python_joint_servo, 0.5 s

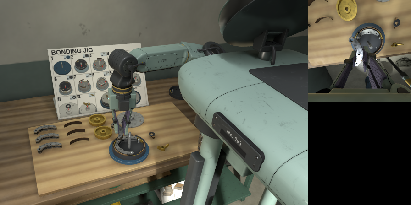R joints 30 109 -68 129 -62 94 112, 477 218 136, 1 0 -100, -13 -99 0, 16. Torso joints 611. Base. Camera -271 462 726, 77 -37 -52, -39 -92 8
arm.servo_j([0.518, 1.908, -1.185, 2.254, -1.076, 1.635, 1.949])
arm.gripper.move(0.016)
torso.move(0.611)
base.move(0.000, 0.000, 0.000)

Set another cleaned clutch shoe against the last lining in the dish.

arm.servo_j([0.717, 1.920, -1.119, 2.380, -1.013, 1.605, 2.270])
arm.gripper.move(0.000)
